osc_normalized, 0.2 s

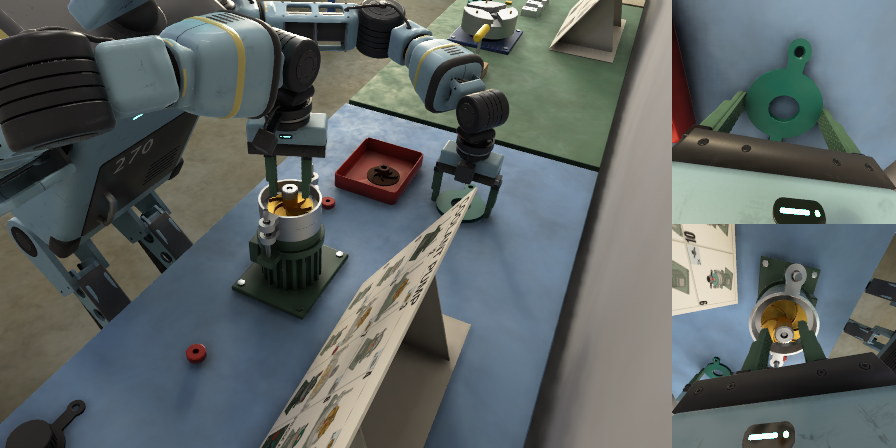R 414 -26 188, 0 0 -100, -90 -43 0, 39. L 613 308 13, -1 0 -100, 100 2 -1, 99. Base. Camera 793 -614 707, -34 68 -65, 88 47 3

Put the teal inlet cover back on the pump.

[0.000, 0.000, 0.094, 0.000, 0.000, 0.000, 0.30, 0.000, -0.001, 0.087, 0.000, 0.000, 0.000, -0.63, 0.000, 0.000, 0.000]
